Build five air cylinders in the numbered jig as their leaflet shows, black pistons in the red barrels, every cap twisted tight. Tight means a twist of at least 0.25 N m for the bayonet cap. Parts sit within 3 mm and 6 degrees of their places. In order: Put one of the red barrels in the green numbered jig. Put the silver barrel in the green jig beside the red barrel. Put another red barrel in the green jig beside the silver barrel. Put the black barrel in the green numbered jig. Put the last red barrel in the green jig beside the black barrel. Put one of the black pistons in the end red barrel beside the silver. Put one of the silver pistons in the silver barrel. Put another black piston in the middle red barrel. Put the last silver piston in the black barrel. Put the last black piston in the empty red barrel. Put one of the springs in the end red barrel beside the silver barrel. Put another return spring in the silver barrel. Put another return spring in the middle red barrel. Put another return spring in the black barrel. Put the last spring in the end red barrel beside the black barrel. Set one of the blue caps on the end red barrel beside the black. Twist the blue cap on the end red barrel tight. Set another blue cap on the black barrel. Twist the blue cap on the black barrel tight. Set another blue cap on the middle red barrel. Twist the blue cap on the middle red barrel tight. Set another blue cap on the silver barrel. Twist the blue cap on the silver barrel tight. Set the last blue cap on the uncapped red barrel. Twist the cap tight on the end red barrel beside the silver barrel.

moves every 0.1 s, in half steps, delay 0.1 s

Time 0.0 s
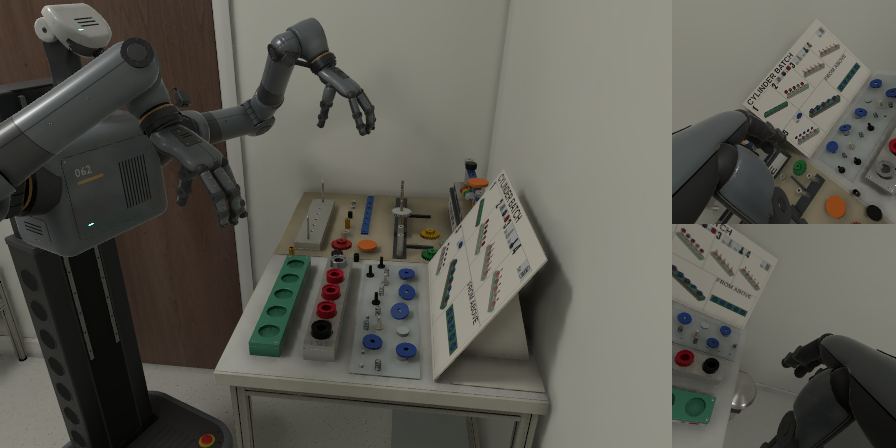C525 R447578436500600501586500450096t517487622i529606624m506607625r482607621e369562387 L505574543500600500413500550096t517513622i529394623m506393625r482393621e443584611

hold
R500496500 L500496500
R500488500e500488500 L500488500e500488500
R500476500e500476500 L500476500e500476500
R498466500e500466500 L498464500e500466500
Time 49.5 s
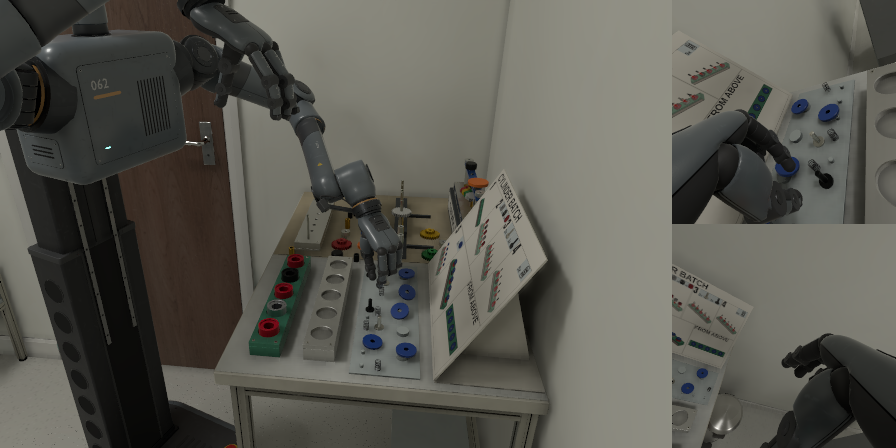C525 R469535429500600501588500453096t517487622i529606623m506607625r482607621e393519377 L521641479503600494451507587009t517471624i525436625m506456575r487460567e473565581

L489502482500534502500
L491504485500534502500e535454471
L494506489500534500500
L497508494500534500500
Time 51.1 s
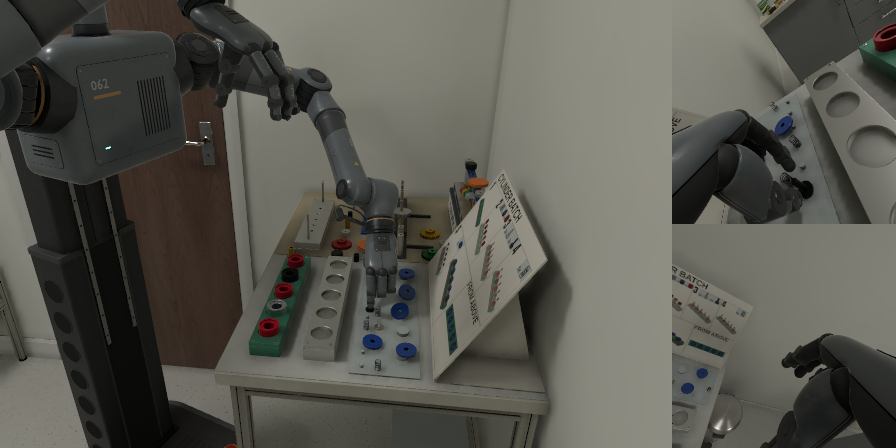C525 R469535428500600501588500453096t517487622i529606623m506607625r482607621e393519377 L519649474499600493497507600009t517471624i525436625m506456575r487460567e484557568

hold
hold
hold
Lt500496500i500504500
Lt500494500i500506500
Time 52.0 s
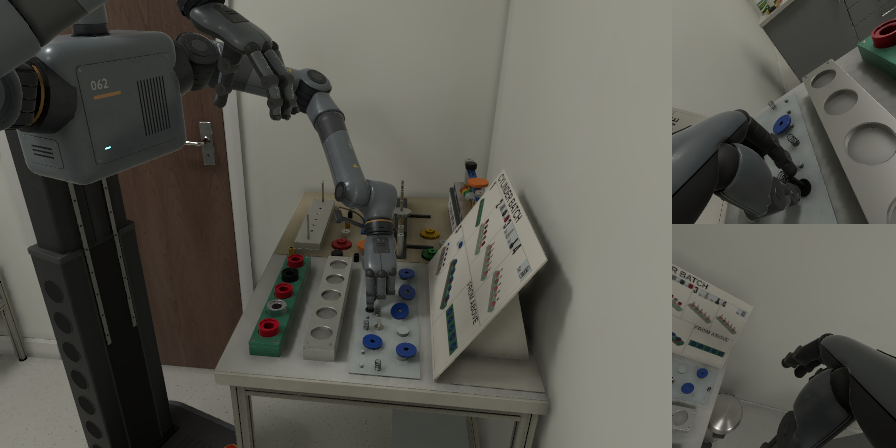C525 R469535429500600501588500453096t517487622i529606623m506607625r482607621e393519377 L519650474500600493497507600000t517465624i524442626m506456575r487460567e484558568

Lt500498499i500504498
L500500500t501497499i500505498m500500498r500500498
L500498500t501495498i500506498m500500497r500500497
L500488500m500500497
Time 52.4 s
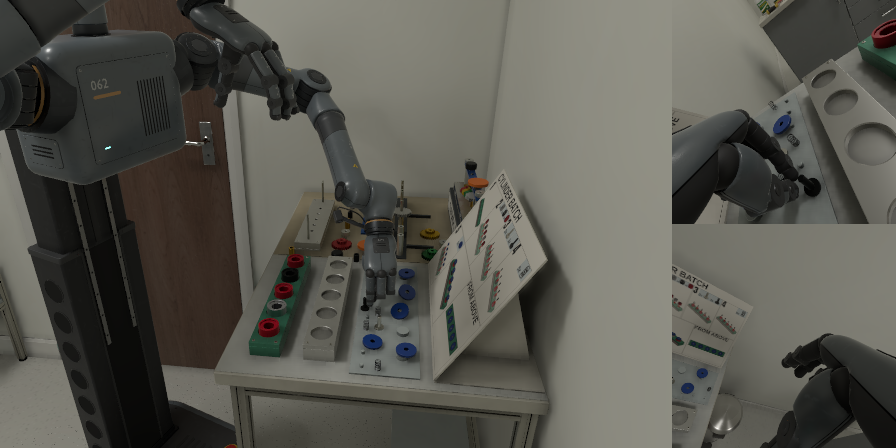C525 R469535429500600501588500453096t517487622i529606623m506607625r482607621e393519377 L519650474500600493497507600000t517462624i524448625m506456575r487460567e484558568

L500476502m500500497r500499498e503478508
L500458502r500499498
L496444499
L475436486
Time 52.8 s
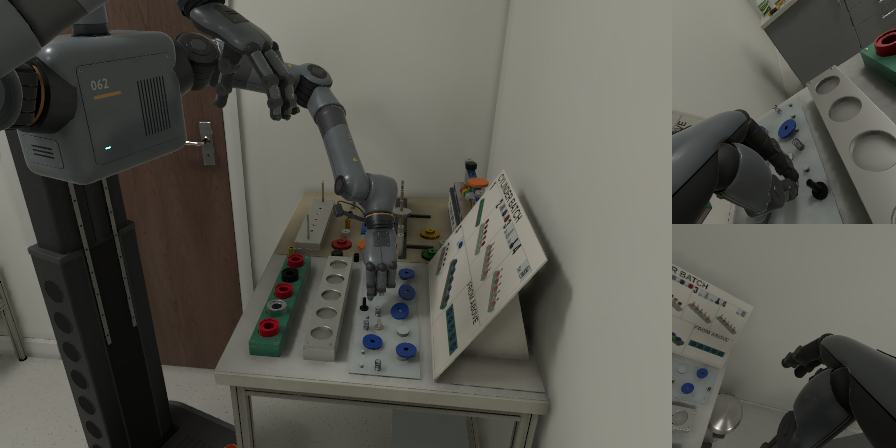C525 R469535428500600501588500453096t517487622i529606623m506607625r482607621e393519377 L519645474500600493497507600000t517461623i524449624m506456571r487459563e484554570

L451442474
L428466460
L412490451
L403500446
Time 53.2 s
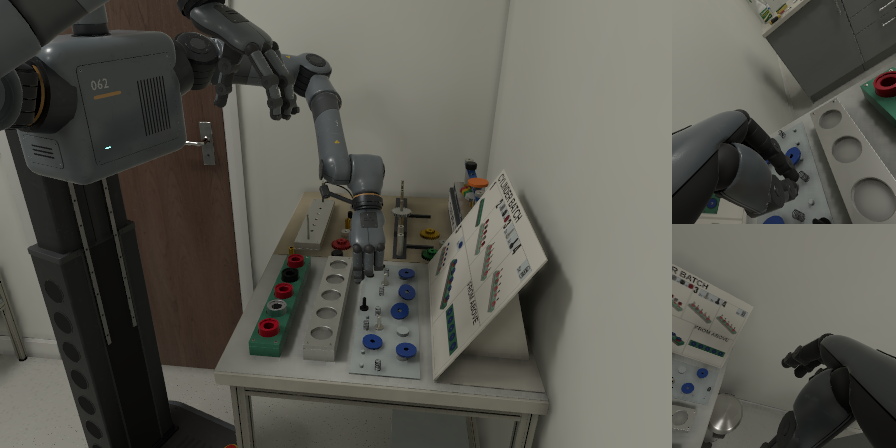C525 R469534429500600501588500453096t517487622i529606623m506607625r482607621e393519377 L510633468500600493497507600000t517461623i524449624m506456570r487459562e484549573

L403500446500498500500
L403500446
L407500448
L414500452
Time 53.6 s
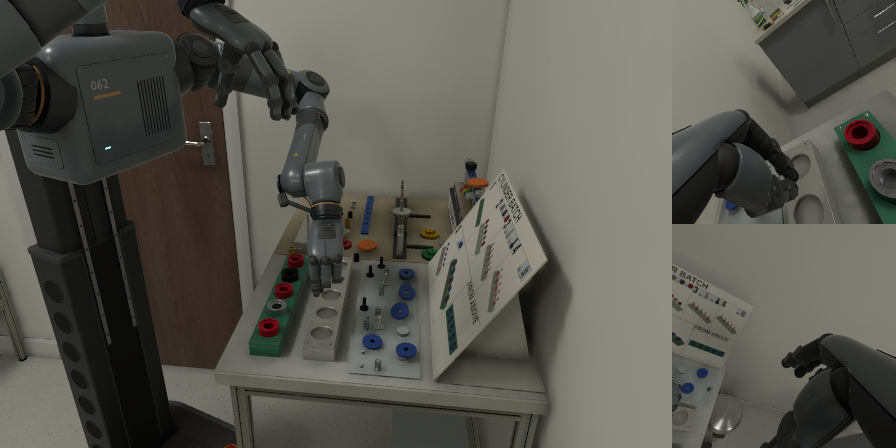C525 R469535428500600501588501453096t517487622i529606623m506607625r482607621e393519377 L491633458500600493496507600000t517461623i524449624m506456570r487459562e482561570

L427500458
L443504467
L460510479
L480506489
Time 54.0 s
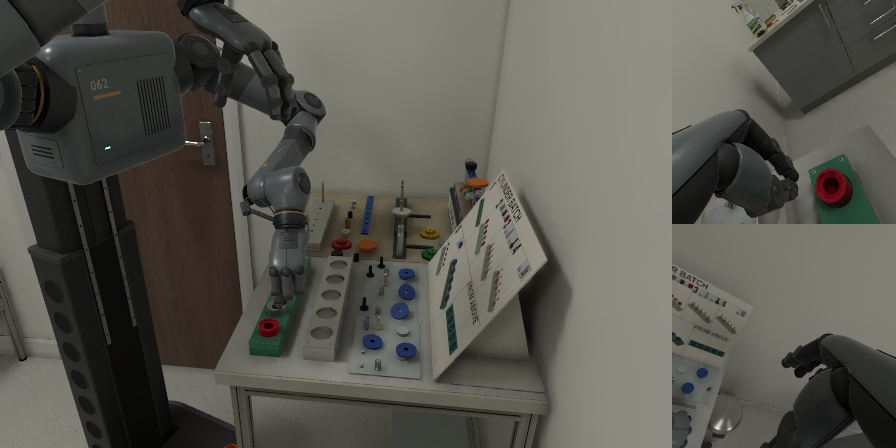C525 R469534428500600501588500453096t517487622i529606623m506607625r482607621e393519377 L473633448500600493496507600000t517461623i524449624m506456570r487459562e480571563

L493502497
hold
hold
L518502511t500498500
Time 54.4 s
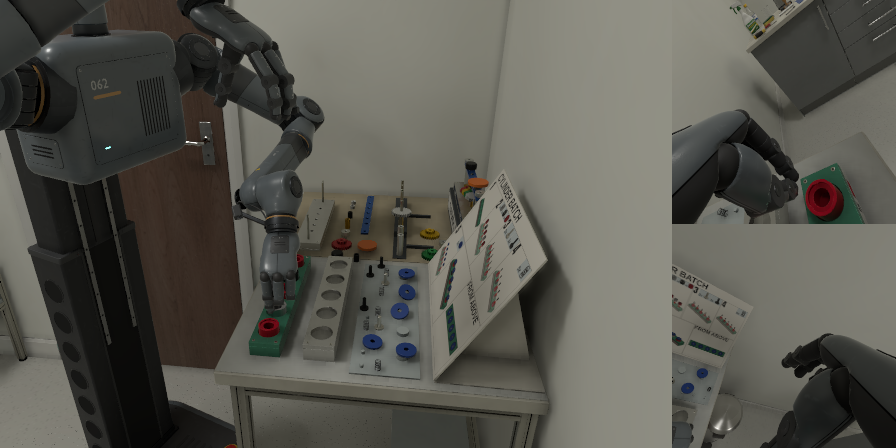C525 R469535429500600501588500453096t517487622i529606623m506607625r482607621e393519377 L469634446500600493496507600000t517461623i524449624m506456570r487459562e479573562

L536502522t500501500i500499500m500500501r500500501
L552502531t500506501i501492501m500500503r500501503
L566502537t500509500i501487501m500500504r500501504
L577504543t500509500i501488500
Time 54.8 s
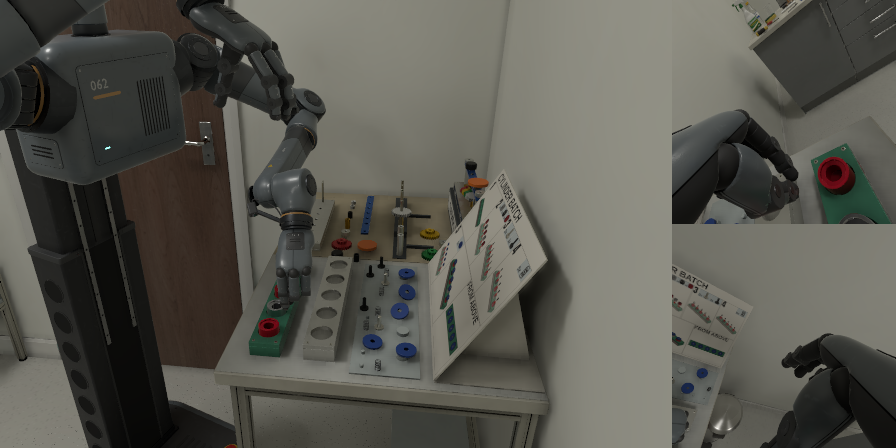C525 R469535428500600501588500453096t517487622i529606623m506607625r482607621e393519377 L478635451500600493496507600000t517464624i524445625m506456572r487460564e480569565

L583504546m500500502
L588504549e515440518
L588502549
L588502549
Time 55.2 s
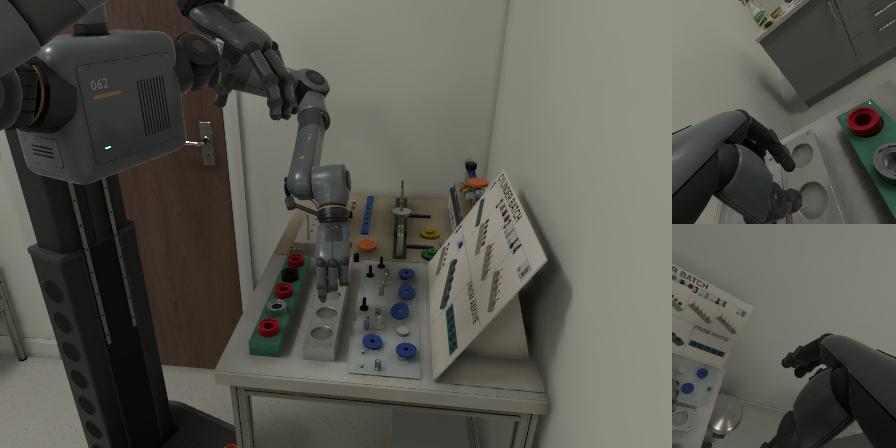C525 R469534429500600501588500453096t517487622i529606623m506607625r482607621e393519377 L497636461500600493496507600009t517472623i525436625m506456575r487460566e483558571

L586506548
L577510543
L561516536
L541526523
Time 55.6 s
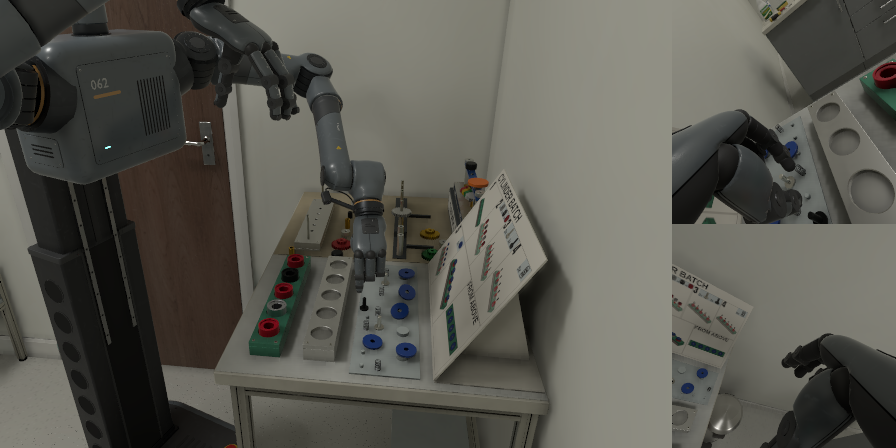C525 R469535429500600501588500453096t517487622i529606623m506607625r482607621e393518377 L515638471500600493496507600009t517472623i525436625m506456575r487460566e485549572

L523530512
L509522506
L502506502500500500500
hold
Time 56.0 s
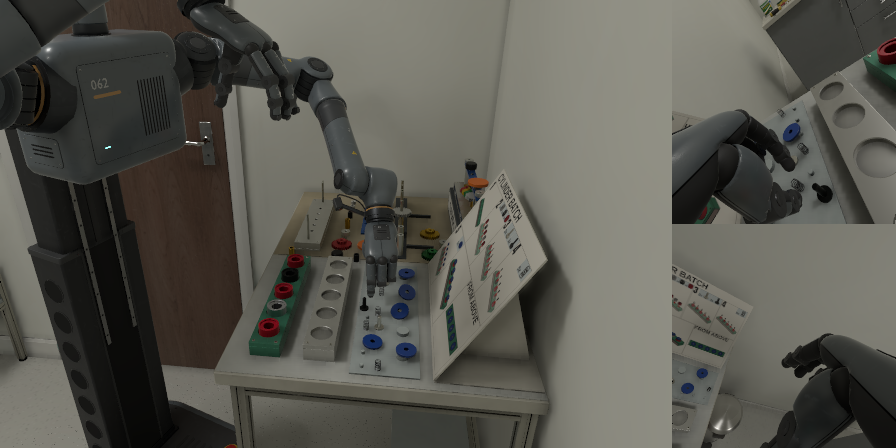C525 R469535428500600501588500453096t517487622i529606623m506607625r482607621e393518377 L519643474500600493496507600009t517472623i525436625m506456575r487460566e485551570

hold
L487516504
L477530508500502500500
L483530507
L494522501
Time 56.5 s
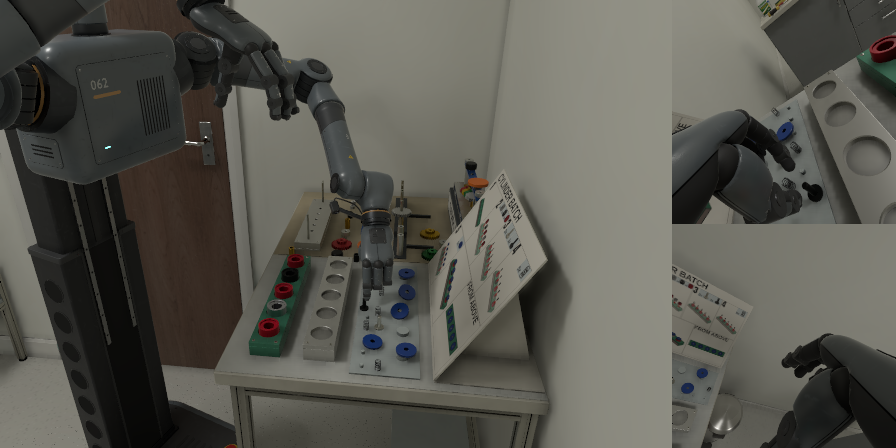C525 R469535428500600501588500453096t517487622i529606623m506607625r482607621e393518377 L516646475500600493496507600009t517472623i525436625m506456575r487460566e484552571

L498516498
L500512500
L500506500
L500502500
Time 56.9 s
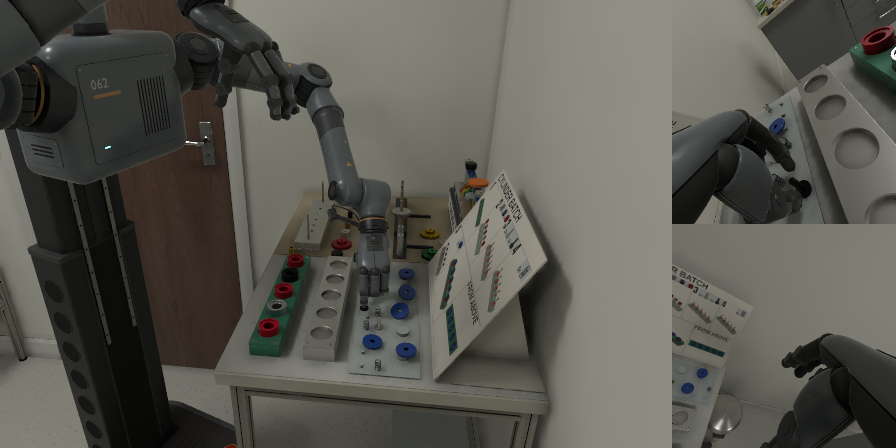C525 R469535428500600501588500453096t517487622i529606623m506607625r482607621e393518377 L516650475500600493497507600009t517472623i525436625m506456575r487460566e484555570

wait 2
Lt500498500i500502500
Lt500495500i499504500
hold
Lt500496500i499504500
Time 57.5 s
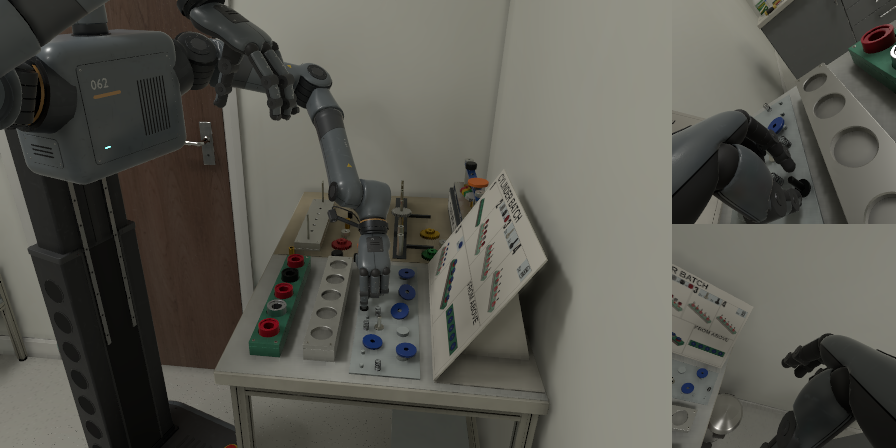C525 R469535429500600501588500453096t517487622i529606623m506607625r482607621e393518377 L516650475500600493497507600007t517470623i525437625m506456575r487460566e484555570

Lt500496500i499504500
Li499504500
Lt500496500i499505500
Lt500496500i499505500
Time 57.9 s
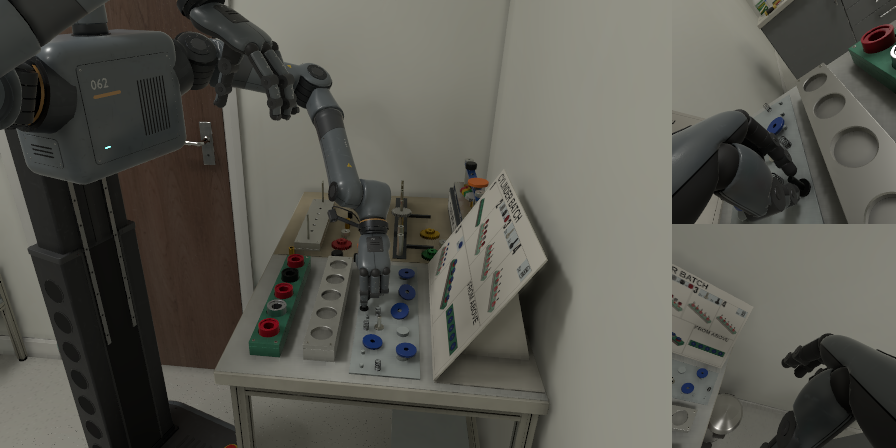C525 R469535429500600501588500453096t517487622i529606623m506607625r482607621e393518377 L516650475500600493497507600000t517465623i524442625m506456575r487460566e484555570

Lt500499500i500501500
Lt501498499i500503498m500500499r500500499
L500498500m500500497r500500498
L500488500t501495499i500505499r500500497
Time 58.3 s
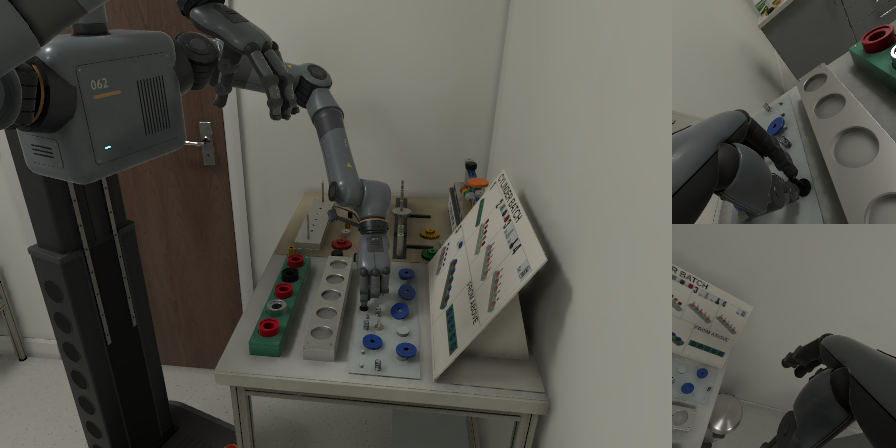C525 R469535429500600501588500453096t517487622i529606623m506607625r482607621e393518377 L516650475500600493497507600000t516464624i524444625m506456575r487460566e484555570

L500476500m500500497e503480506
L498458502m500500498r500499498
L496444499t501496499
L477438488
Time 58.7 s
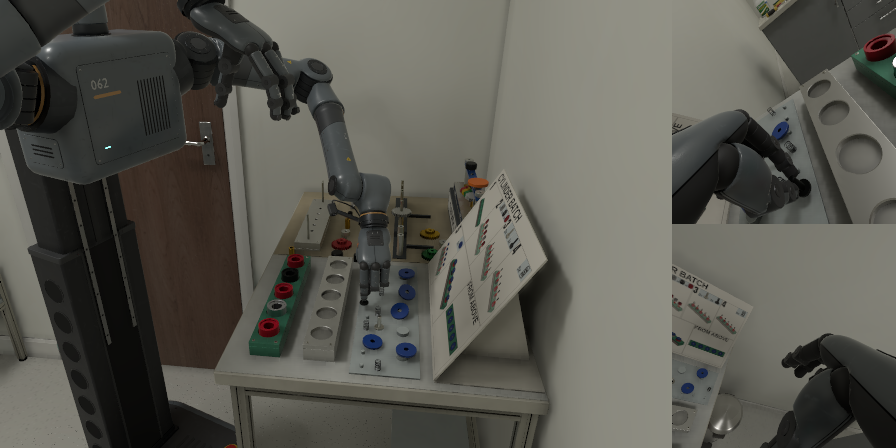C525 R469535428500600501588500453096t517487622i529606623m506607625r482607621e393518377 L516646475500600493497507600000t516463624i524445625m506456571r487460564e485551571

L457442473
L434462459
L417488448
L409500443
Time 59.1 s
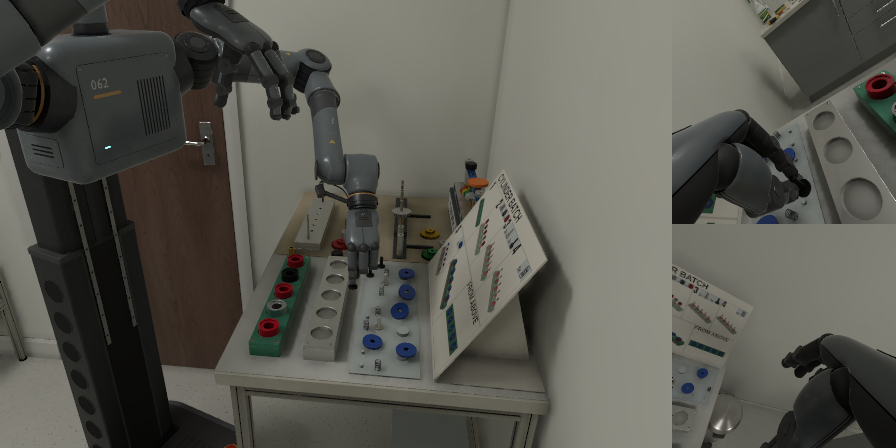C525 R469534429500600501588500453096t517487622i529606623m506607625r482607621e393518377 L507633470500600493497507600000t516463624i524445625m506456571r487459563e484547574

L408500441500498500500
L409500443
L409500445
L420500449
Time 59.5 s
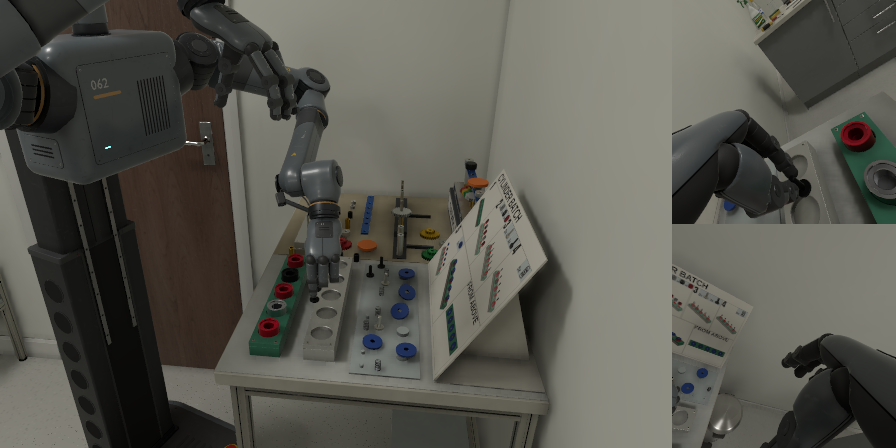C525 R469535428500600501588501453096t517487622i529606623m506607625r482607621e393518377 L487633457500600493496507600000t516463624i524445625m506456571r487459563e483559570

L431502455
L447506467
L464508478
L480506489
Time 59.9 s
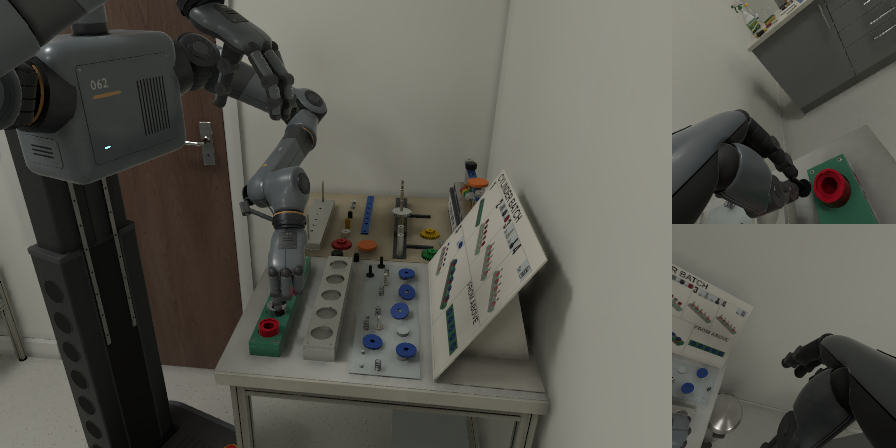C525 R469535428500600501588500453096t517487622i529606623m506607625r482607621e393518377 L472633447500600493496507600000t516463624i524445625m506456571r487459563e480570563

L493502497
hold
hold
L500500500
hold
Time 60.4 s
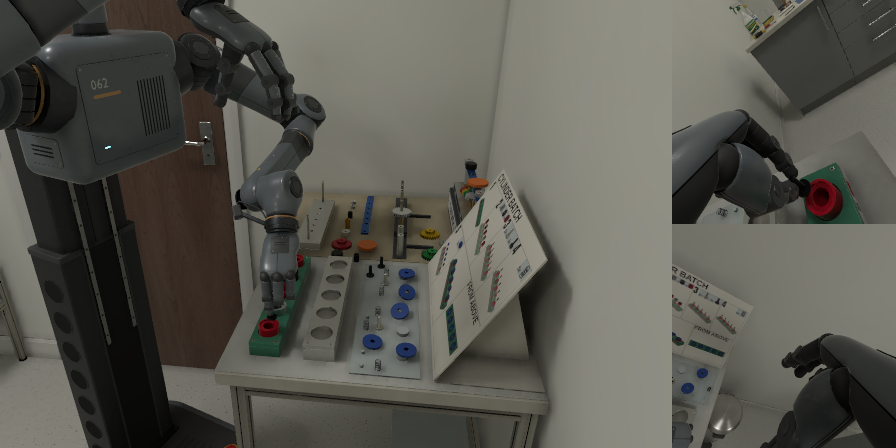C525 R469535429500600501588500453096t517487622i529606623m506607625r482607621e393518377 L469634446500600493496507600000t516463624i524445625m506456571r487459563e480572562

L494506503
L488516510
L488522510
L493520505
L498516500
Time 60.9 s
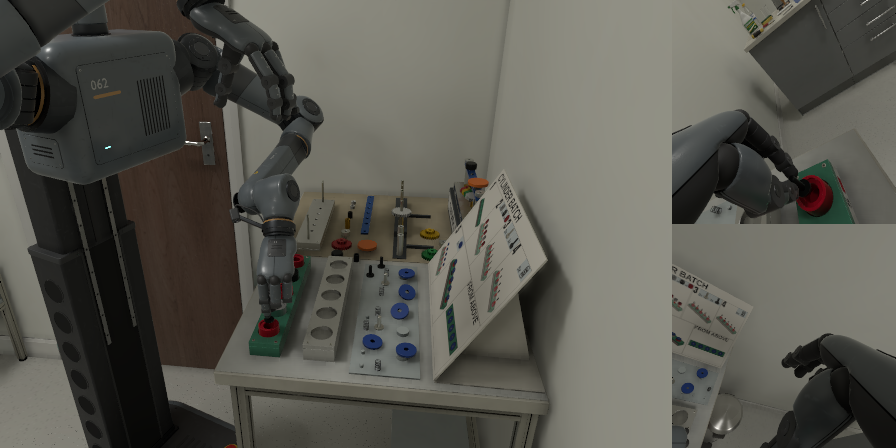C525 R469535428500600501588500453096t517487622i529606623m506607625r482607621e393518377 L467637447500600493496507600000t516463624i524445625m506456571r487459563e478574563

L500514500
L500514500
L500516500
L500512500
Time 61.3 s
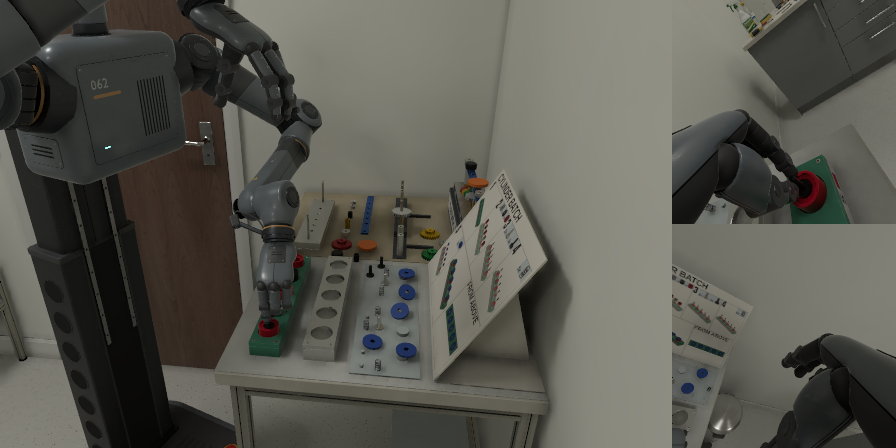C525 R469535428500600501588500453096t517487622i529606623m506607625r482607621e393518377 L467641448500600493496507600000t516463624i524445625m506456571r487459563e477575563

hold
hold
Lt501497500i500503499m500500499
L500498500t500499500i500501500m500500499
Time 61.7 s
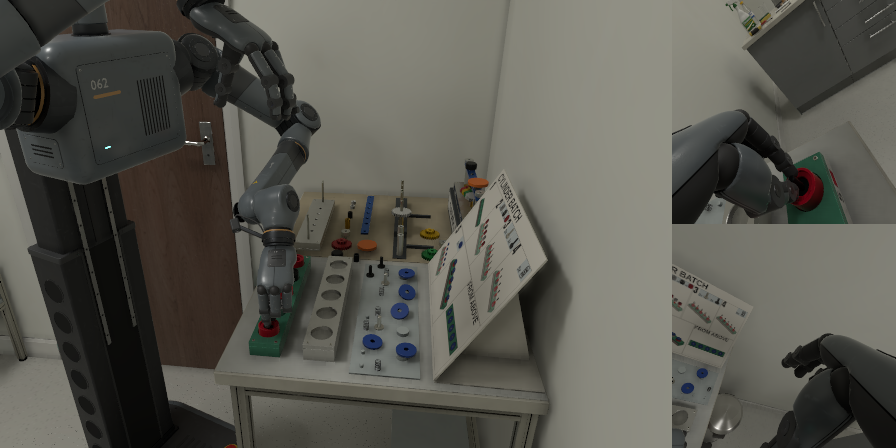C525 R469535429500600501588500453096t517487622i529606623m506607625r482607621e393518377 L467642447500600493496507600000t516463624i524445625m506456571r487459563e477576562

L500496500t500501500i500499500m500500501
L500494500i500499500m500500501
L500486500t500502500i500498500
L502480502500498500500t500503500i500497500
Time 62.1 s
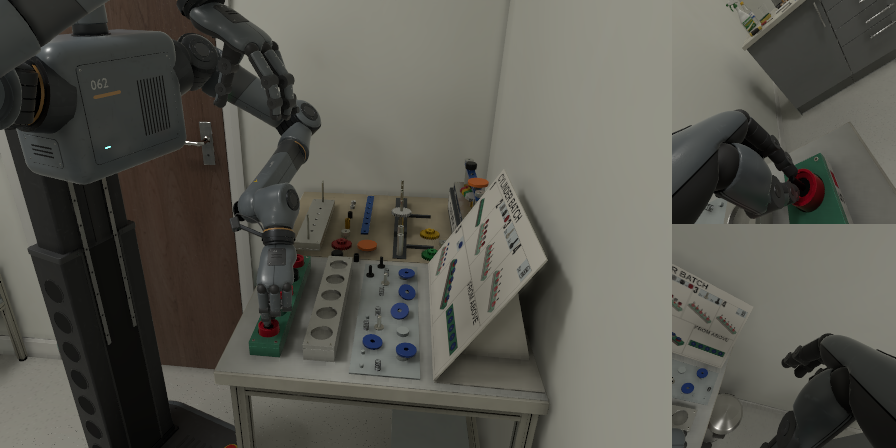C525 R469535429500600501588500453096t517487622i529606623m506607625r482607621e393518377 L467641448500600493496507600000t516465624i524443626m506456571r487459563e477576562

L513478504500488500500t500506500i500494500r500500501
L528480507500476500500t501506500i501493500m500500502r500500502
L551488511500472500500m500500503r500501503e496500513
L570496516500470500500m500500503
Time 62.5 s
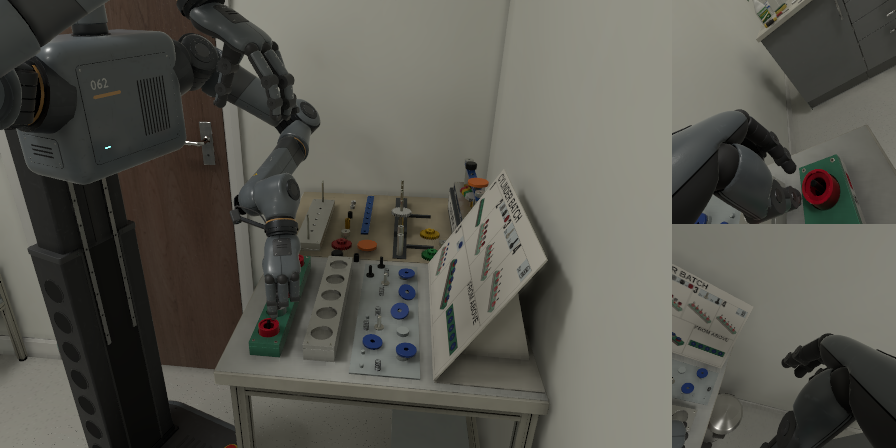C525 R469535428500600501588500453096t517487622i529606623m506607625r482607621e393518377 L470637448500600493487507599006t516470624i525438626m506456571r487459564e476576564

L586498517500470500500i500500499m500500502r500500502
L595500520500472500500r500500501
L599500521500472498500
L599500521500470498500
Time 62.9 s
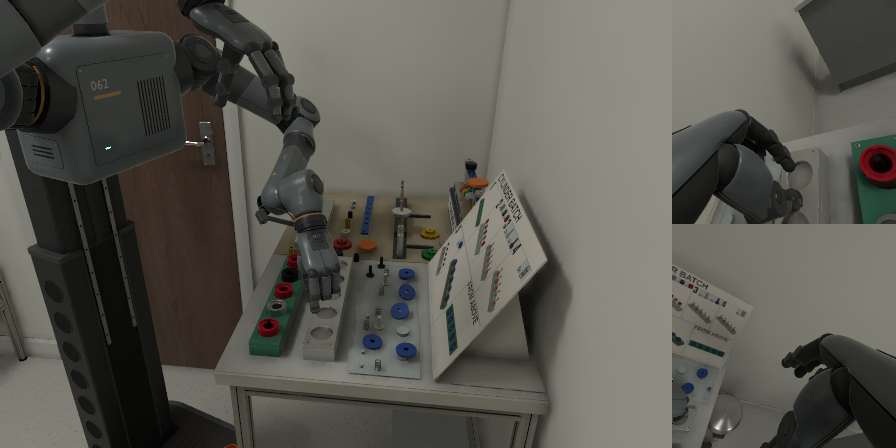C525 R469535428500600501588500453096t517487622i529606623m506607625r482607621e393519377 L488636452502600493466507594009t517471624i525436625m506456574r487460566e476574567

L597500521500470500500
L595502520500470500500
L586506517500470500500e504500489
L570514514502472498500e501508486
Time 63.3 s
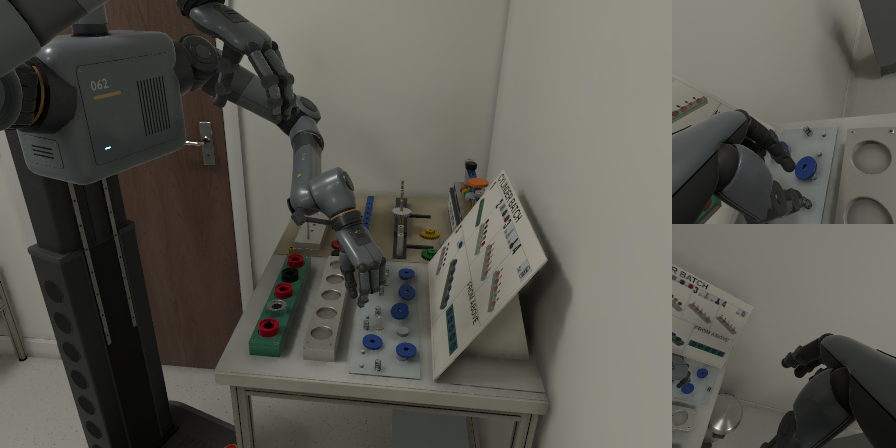C525 R469534429500600501588500453096t517487622i529606623m506607625r482607621e393519377 L510637457503600494445507583009t517472624i525436625m506456574r487460566e477574567

L548524510502472498500e491522483
L525530506500472498500e485530482
L509520503500482498500e488520490
Le495510497
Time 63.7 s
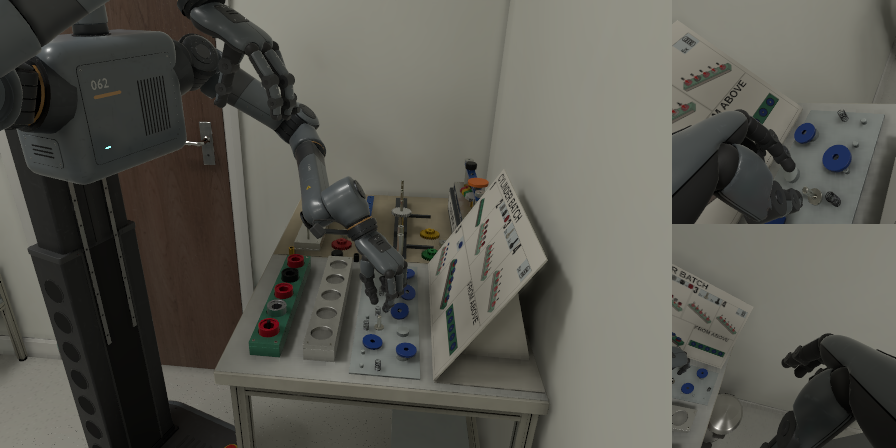C525 R469535428500600501588500453096t517487622i529606623m506607625r482607621e393518377 L521642459504600495428507569009t517472624i525436625m506456574r487460566e475577563

hold
hold
L500516500
L500530500
